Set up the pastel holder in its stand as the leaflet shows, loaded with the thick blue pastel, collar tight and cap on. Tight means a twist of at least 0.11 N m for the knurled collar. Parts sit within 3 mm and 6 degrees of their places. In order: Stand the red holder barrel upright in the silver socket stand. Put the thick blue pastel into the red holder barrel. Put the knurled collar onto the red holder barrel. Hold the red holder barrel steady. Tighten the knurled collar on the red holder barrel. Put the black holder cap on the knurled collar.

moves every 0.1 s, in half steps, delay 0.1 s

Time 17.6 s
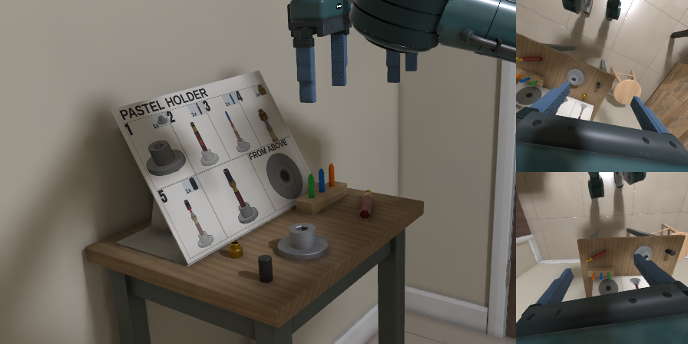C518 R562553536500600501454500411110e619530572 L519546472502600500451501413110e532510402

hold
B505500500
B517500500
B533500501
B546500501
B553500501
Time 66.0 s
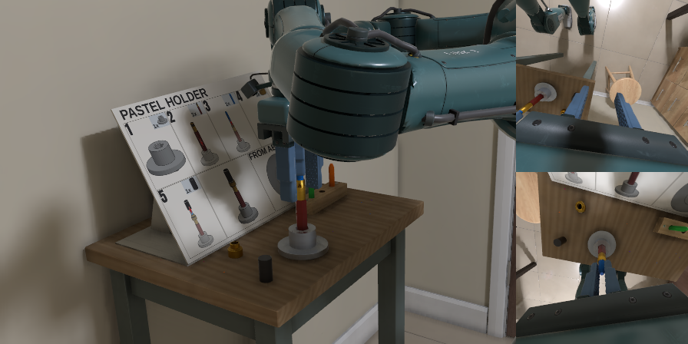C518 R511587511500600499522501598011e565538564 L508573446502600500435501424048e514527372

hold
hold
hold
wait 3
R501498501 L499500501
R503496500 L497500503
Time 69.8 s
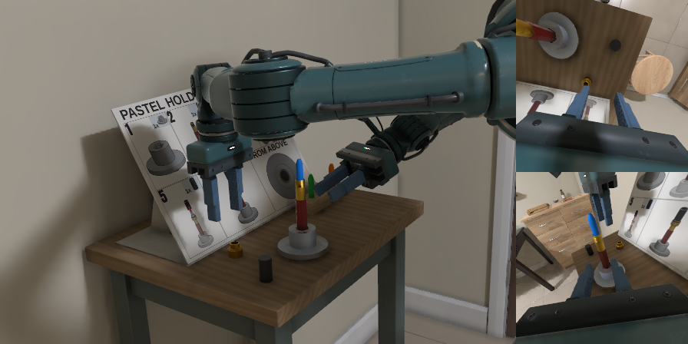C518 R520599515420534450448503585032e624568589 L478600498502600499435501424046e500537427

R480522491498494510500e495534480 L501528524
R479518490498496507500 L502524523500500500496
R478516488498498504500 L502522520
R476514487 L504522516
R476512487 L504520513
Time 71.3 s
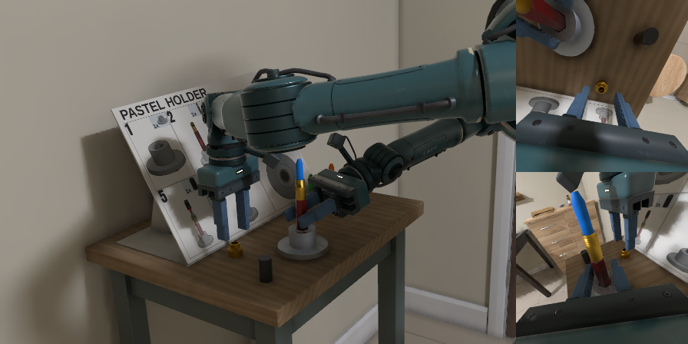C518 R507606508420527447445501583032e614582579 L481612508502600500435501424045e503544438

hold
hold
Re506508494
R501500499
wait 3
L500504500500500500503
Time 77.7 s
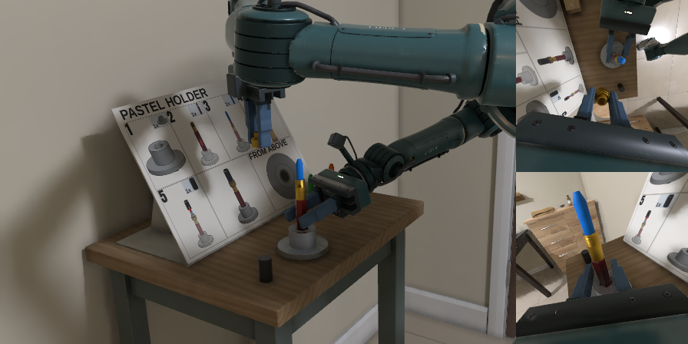C518 R507606508420527447445501583032e614582578 L496573509501600502546502411025e501523435

L520498500500462500500
L518500502500462500500
L518500502500460500500
L518502502500460500500
L517504500500462500500
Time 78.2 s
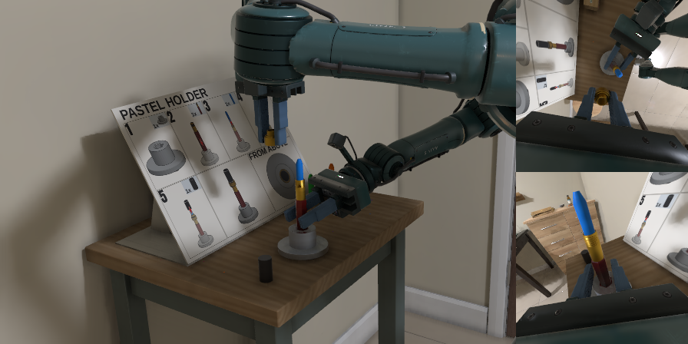C518 R507606508420527447445501583032e614582578 L502573509500600502575502434025e502523435

L517506500500462500500
L517506500500462500500e501492501
L516504502500462500500
L514504500500462500500
L514504500500462500500
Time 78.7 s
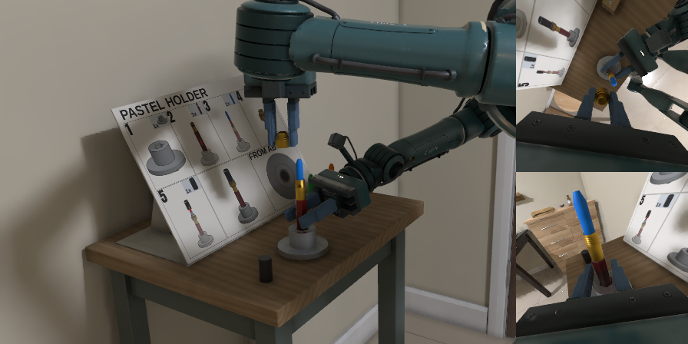C518 R507606508420527447445501583032e614582578 L507574510499600502593502464025e502521435

L511506500500462500500
L510506502501462499500
L510504502501462499500
L508504500499462499500
L508504500499464499500
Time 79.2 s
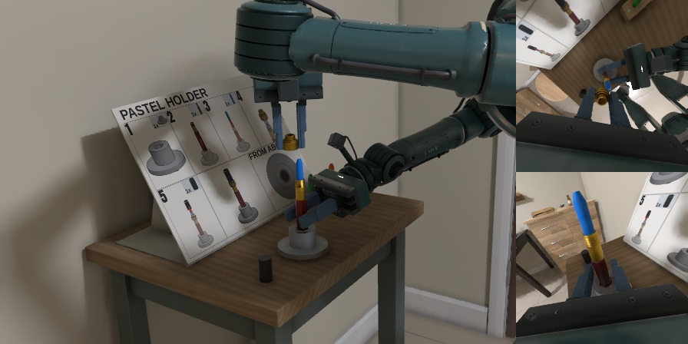C518 R507606508420527447445501583032e614582578 L510575511499600502600501499025e502522435

L507506499500464500500
L506506500500464500500
L504504499500466500500
L506504500500466500500
L504504499500466500500
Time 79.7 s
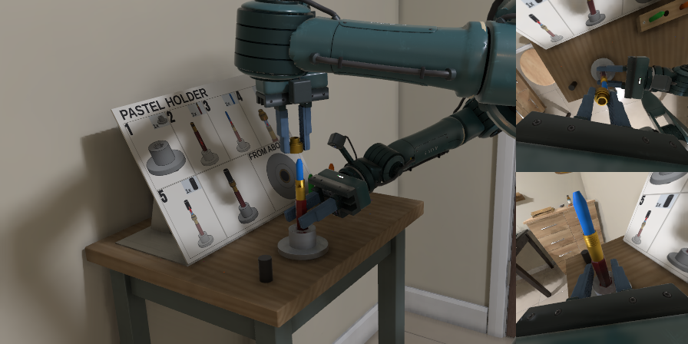C518 R507606508420527447445501583032e614582578 L511577511499600501595501532025e502522436

L503502500500466500500
L503502500500468500500
L503502500500468500500
L501502501500468500500
L501502501500470500500
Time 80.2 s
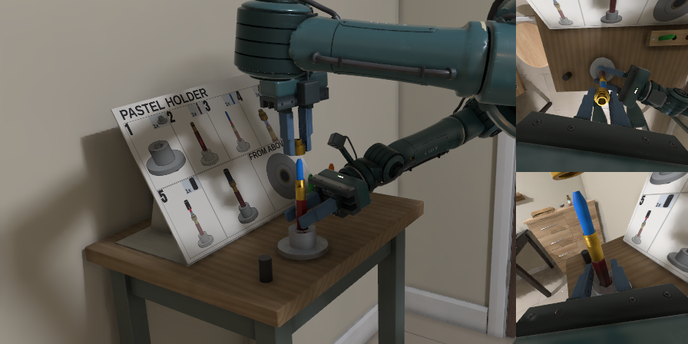C518 R507606508420527447445501583032e614582578 L512578511498600501581501559025e502522436

L501502501499470501500
L503500500499472501500
L500500500500472500500
L500500500500474500500
L500500500500484500500
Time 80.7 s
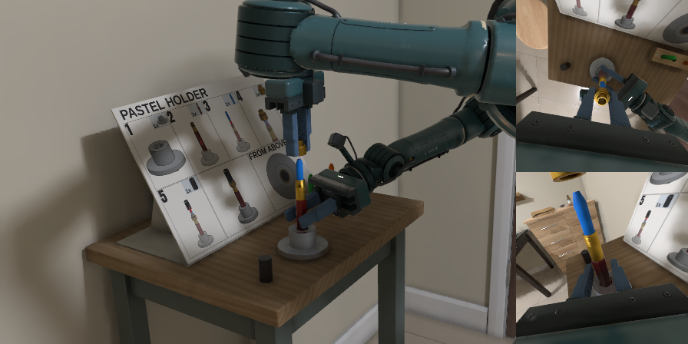C518 R507606508420527447445501583032e614582578 L512578512498600500562501579025e502521436

hold
hold
hold
L500502500500490500500
L500502500500480500500e503492500
L500504500500474500500
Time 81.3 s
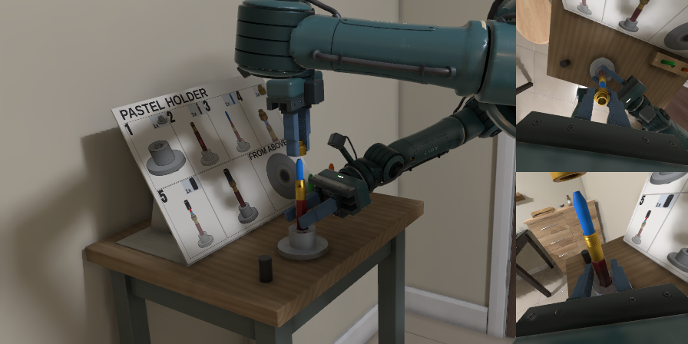C518 R507606508420527447445501583032e614582578 L512578512498600500556501583025e502521436

L500504500500472500500
L500504500500470500500
L500506500500468500500
L501508501500468500500
L501508501500466500500
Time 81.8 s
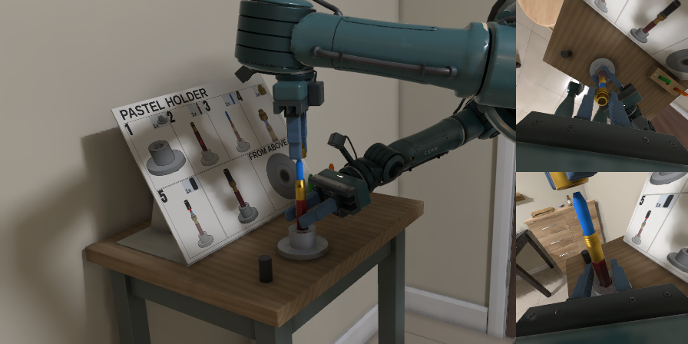C518 R507606508420527447445501583032e614583578 L511580512498600499529501596025e502520436

L501508501500464500500
L500508500500464500500
L500508500500464500500
L497508500500462500500
L497510500500462500500
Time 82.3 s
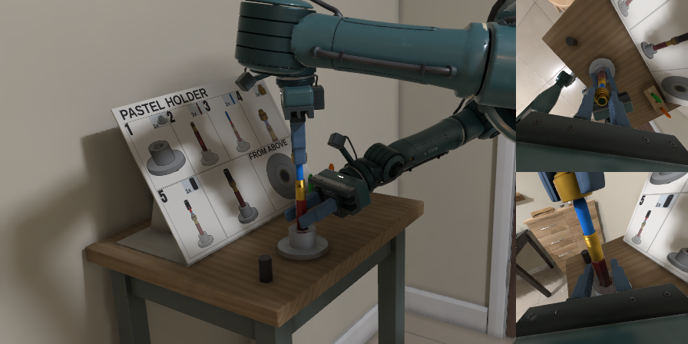C518 R507606508420527447445501583032e614583578 L511582512498600499499501600025e502520436

L500510500500462500500
L500510500500462500500
L500508500500462500500
L500508500500462500500
L501508501500462500500
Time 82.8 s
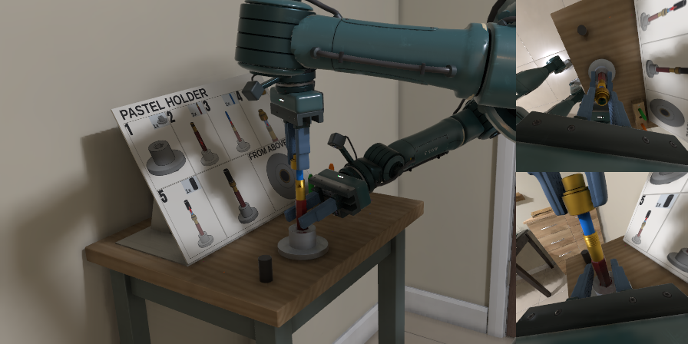C518 R507606508420527447445501583032e614583578 L510584512499600498461501592025e502521437

L500510500500464500500
L500508500500466500500
L500508500500466500500
L501506499500468500500
L501506499500470500500
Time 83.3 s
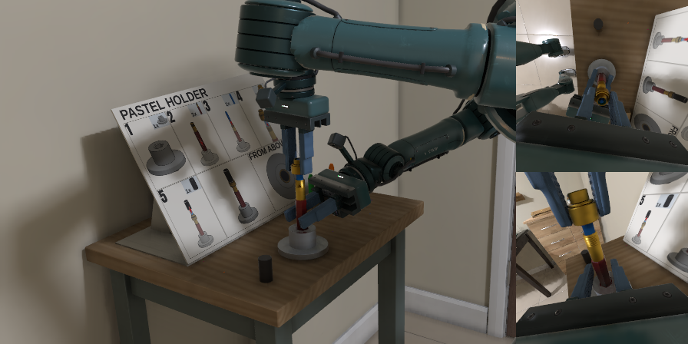C518 R507606508420527447445501583032e614583578 L510586512500600498435501576025e502521437

L499504499500472500500
L500504500500474500500
L500504500500476500500
L500502500500486500500
hold
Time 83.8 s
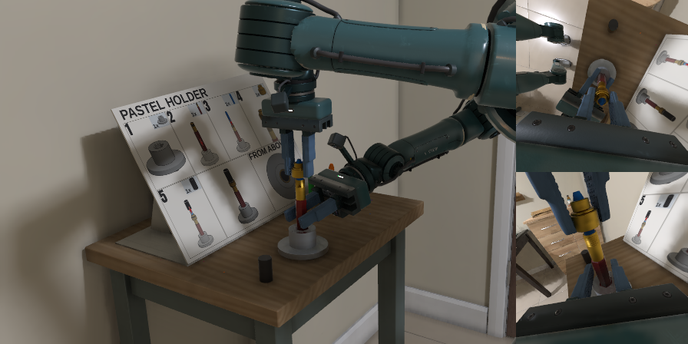C518 R507606508420527447445501583032e614583578 L510588511500600498417501556025e502521437

hold
L500502500
hold
L500504500
L500504500
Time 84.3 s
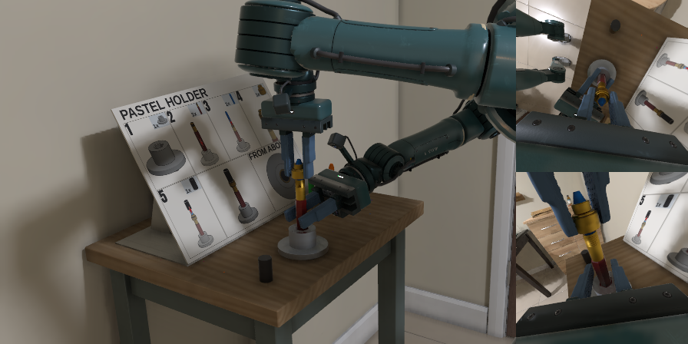C518 R507606508420527447445501583032e614583578 L510588511500600498417501555025e502522437

L500506500
hold
L500506500
L501506501
L500508500
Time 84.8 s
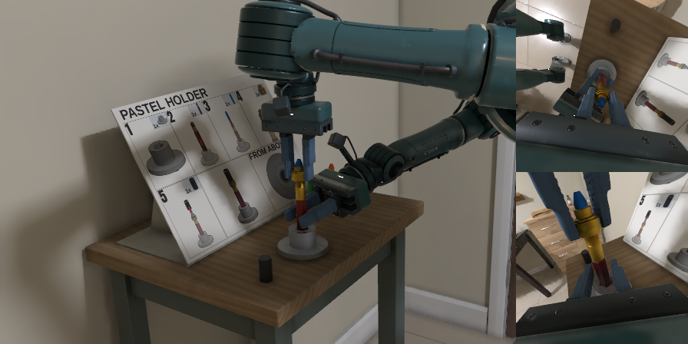C518 R507606508420527447445501583032e614583578 L510589511500600498417501555025e502522437

hold
L499508499
hold
hold
L500506500500500500497
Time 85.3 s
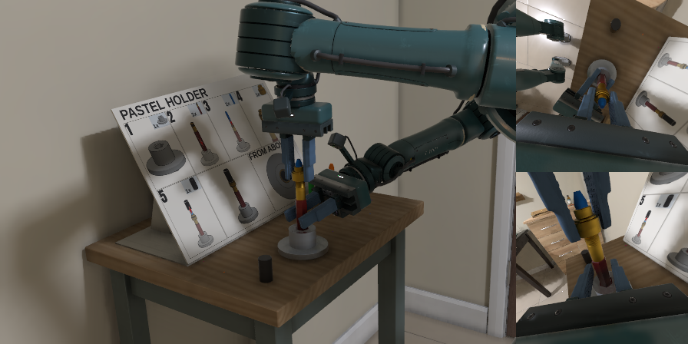C518 R507606508420527447445501583032e614583578 L510590511500600498417501556025e502522437

hold
L500504500
L500500500
L499498501
L500494503
hold
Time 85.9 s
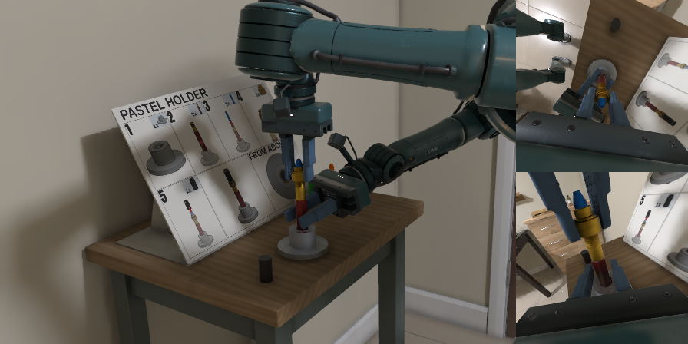C518 R507606508420527447445501583032e614583578 L510590512500600498417501556024e502522437

hold
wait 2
L501500499
L501502499
hold
L500504500
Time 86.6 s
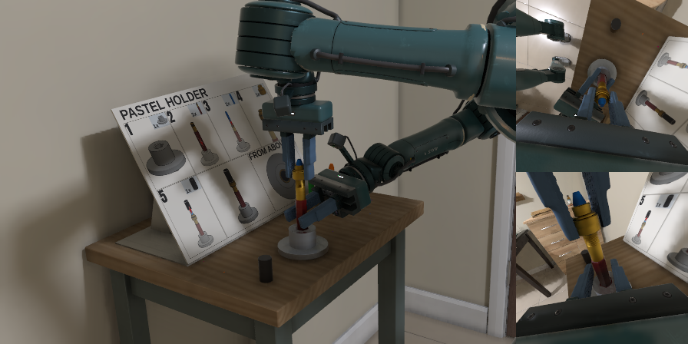C518 R507606508420527447445501583032e614583578 L510589512500600498417501556024e502522437

L500504500
L500504500
L500506500
hold
hold
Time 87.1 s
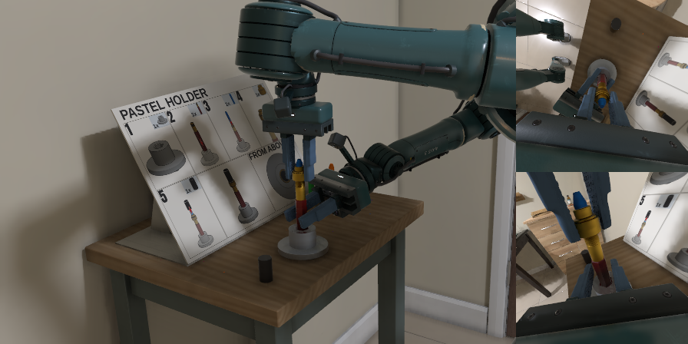C518 R507606508420527447445501583032e614583578 L510590512500600498417501556025e502522437

R499500501500500500495
R500500503
R500500503500500500495
hold
hold
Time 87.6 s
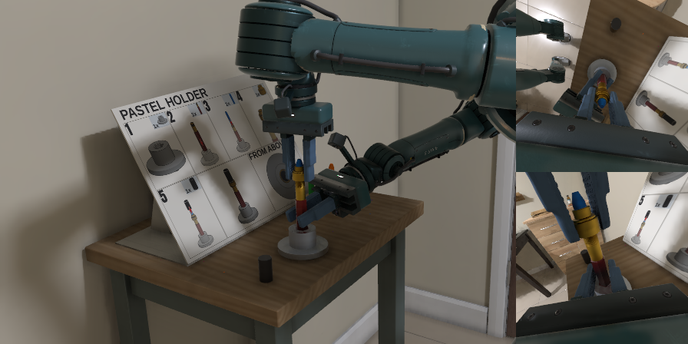C518 R507606508420527447445501583023e614583578 L510590512500600498417501556024e502522437

R500500500500500500495
hold
R500500500500500500495
hold
R500500500500500500495
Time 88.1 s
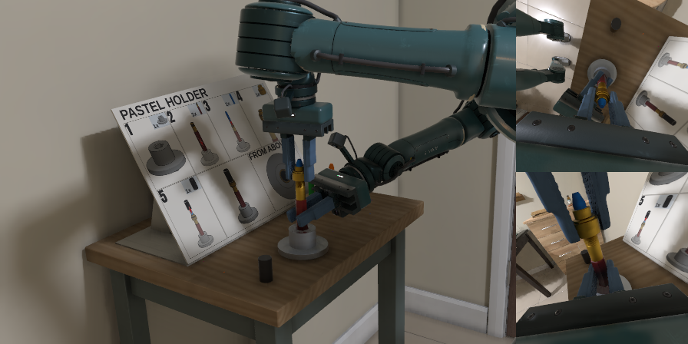C518 R507606508420527447445501583018e615583578 L510590512500600498417501556024e502522437

R500500500500500500504 L499504499
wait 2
L500504500500514500500
L500504500500528500500
L499504499500536500500
L499504499500538500500
L499504499500538500500
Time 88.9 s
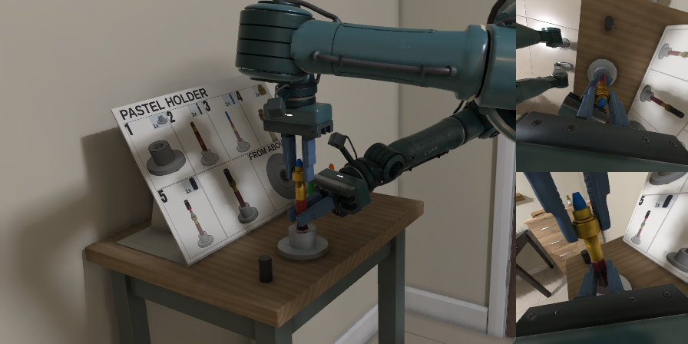C518 R507606508420527447445501583017e615583578 L510590512500600498427501569024e502523437

L500504500500540500500
L499504499500540500500
L499506499499540501500
L499506499499540501500
R500500500 L500504500500542500500
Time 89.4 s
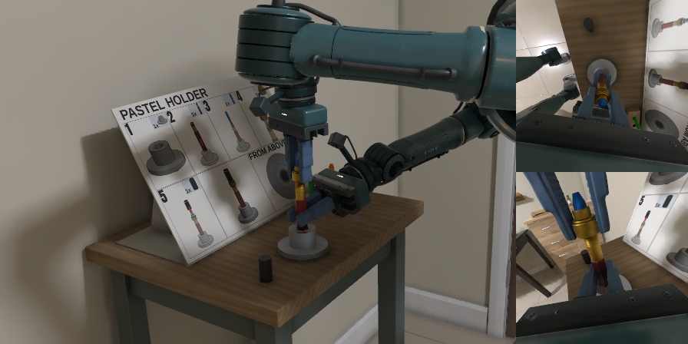C518 R507606508420527447445501583017e614583578 L511590512499600498456501590024e502524437

L500502500500542500500
L500500500500540500500e500496500
L501500501500540500500
L500500500500540500500
L501500499500540500500
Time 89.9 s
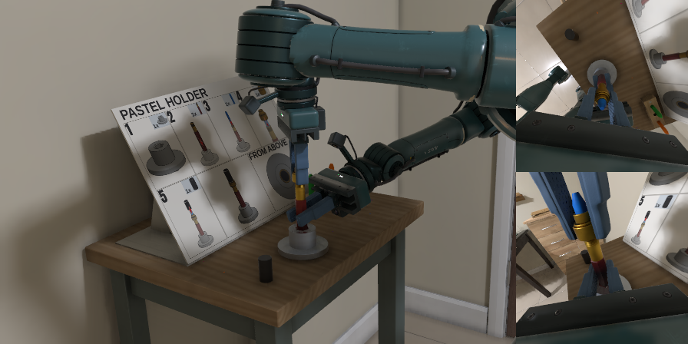C518 R507606508420527447445501583017e615582578 L511590512498600499492501600024e502524437

L500500500500540500500
L500500500500538500500
L500500500500538500500
L500500500500538500500
L500500500500536500500
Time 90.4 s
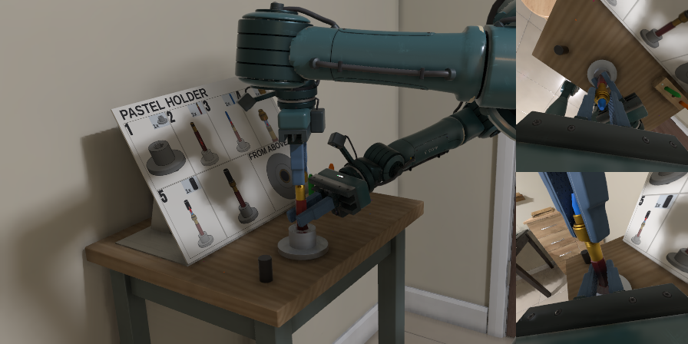C518 R507606508420527447445501583017e615582578 L512591512498600499532501595024e502525437

L500500500500536500500
L500500500500534500500
L500500500500520500500
hold
hold
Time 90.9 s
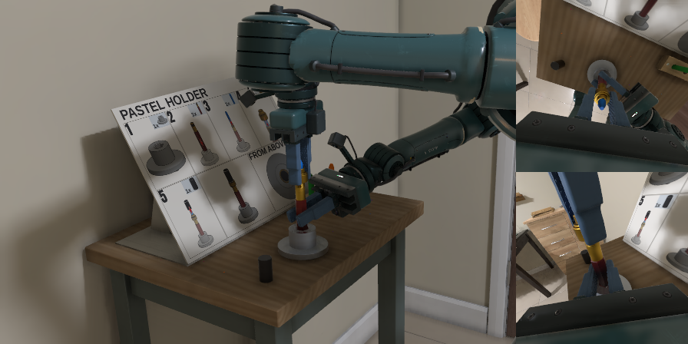C518 R507606508420527447445501583017e615582578 L512591512498600500555502584024e502526437

hold
L500502500
L500504500
L500504500
L500504500
hold
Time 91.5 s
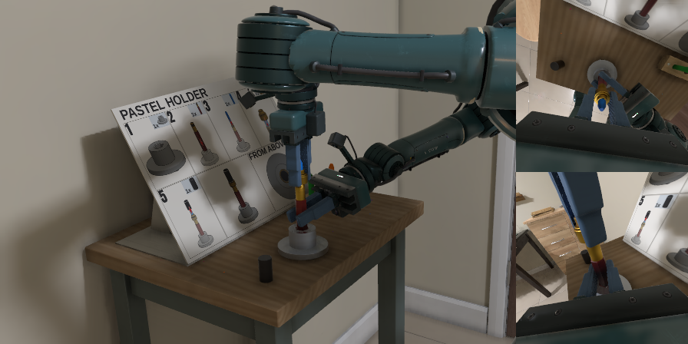C518 R507606508420527447445501583017e614582578 L512591512498600500555502584024e502526437

hold
L500500500
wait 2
L501500501
L501502501
L501504501
hold
L501506501
L501508501
hold
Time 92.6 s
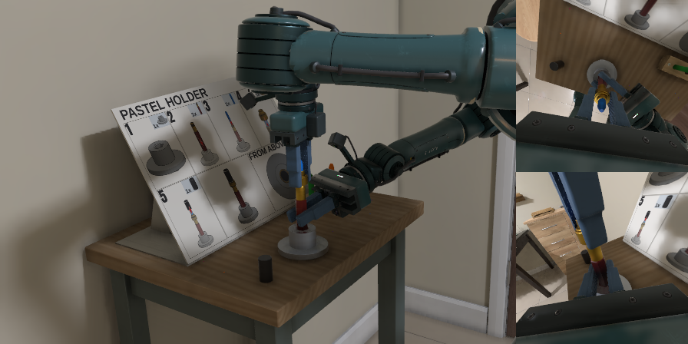C518 R507606508420526447445501583017e615582578 L512592512497600500555502584025e502526437

L500508500
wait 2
L500506500
L500504500500504500500
L500504500500526500500
L500506500500548500500
L500506500499562499500
L500506500499572499500
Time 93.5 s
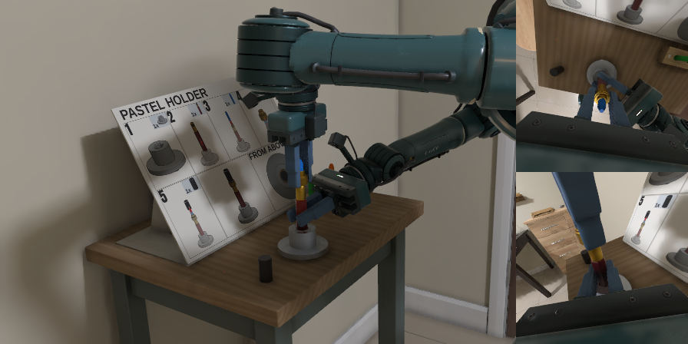C518 R507606508420527447445501584017e615582578 L512592512497600500569502573024e502527437

L500506500500578500500
L500506500501580499500
L500506500501580499500
L500506500500580500500
L500504500500580500500
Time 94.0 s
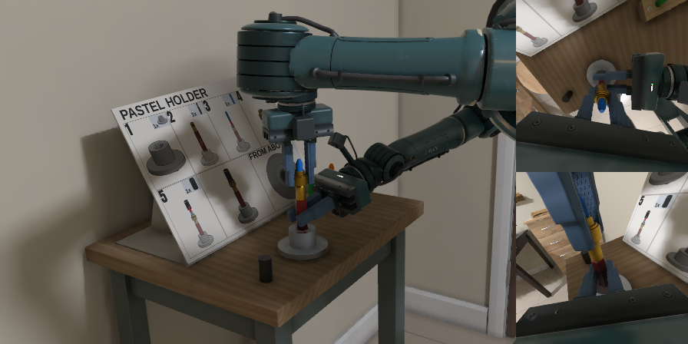C518 R507606508420527447445501584017e615582578 L513592511498600502599501512024e502528437

L500504500500576500500e500498500
L500506500500568500500
L500506500500558500500
L500506500500536500500
L500506500500514500500
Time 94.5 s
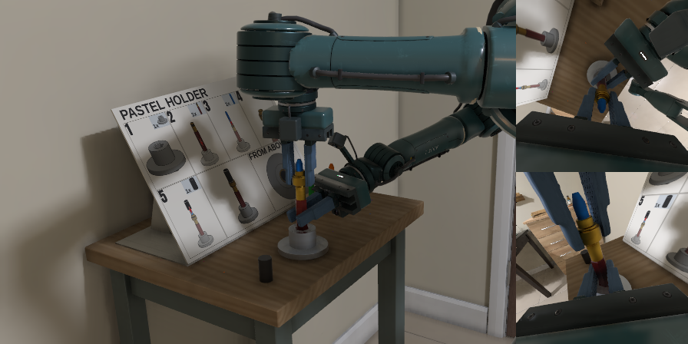C518 R507606508420527447445501584017e615582578 L513592510499600502587502450024e502528437

hold
hold
L500504500499524499500
L500504500499548499500
L500504500500562500500
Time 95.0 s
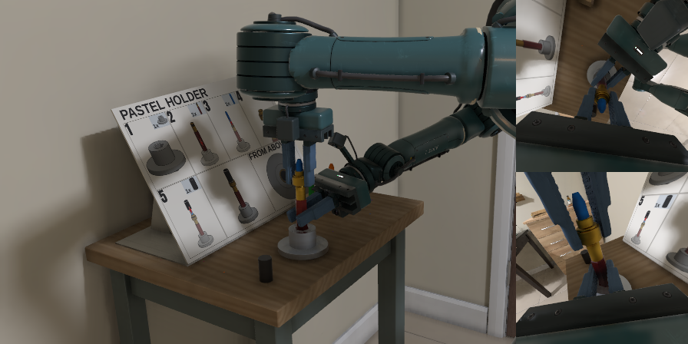C518 R507606508420527447445501584017e615582578 L513592510500600502580501440024e502528437

L500504500500568500500
L499504499500576500500
L499504499500580500500
L499504499500584500500
L500504500500588500500
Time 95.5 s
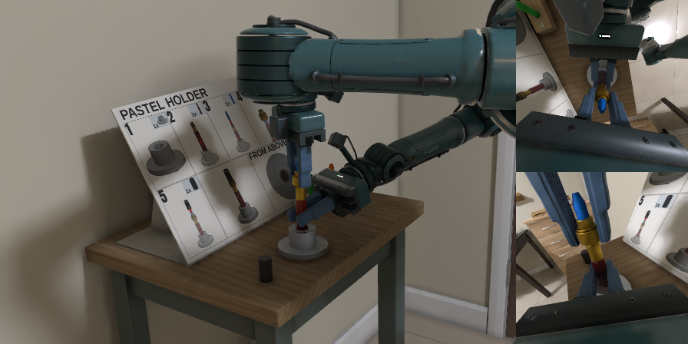C518 R507606508420527447445501584017e615582578 L512592510501600502520501402024e501529437

L500504500500592500500
L500504500500592500500
L500504500500592500500
L500504500500592500500
L500504500500588500500
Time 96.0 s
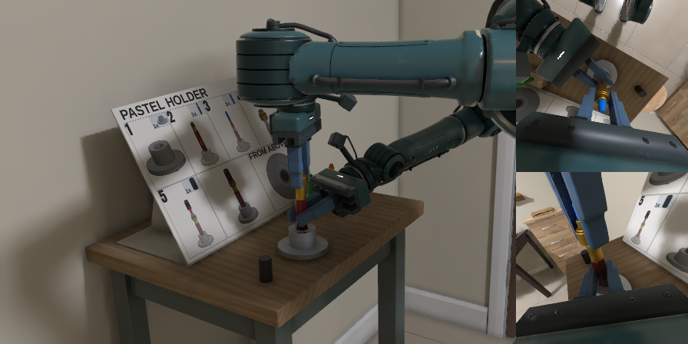C518 R507606508420527447445501584017e615582578 L511592510502600500448501415024e501530437

L500504500500584500500
L500504500500580500500
L500502500500574500500
L500502500500566500500
L500502500500556500500
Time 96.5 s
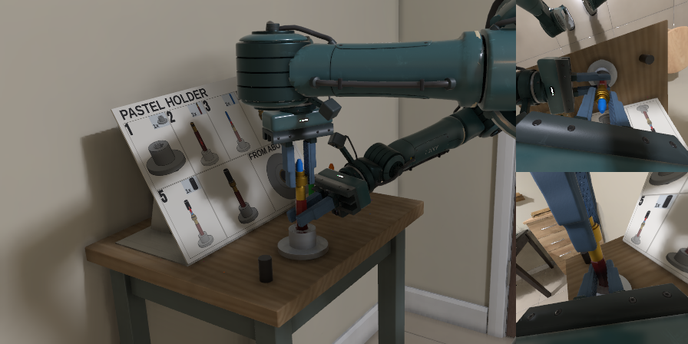C518 R507606508420527447445501583017e615582578 L510592510502600499404501473024e501531437

L500502500500532500500
L500502500500512500500
hold
hold
L500502500500500500510
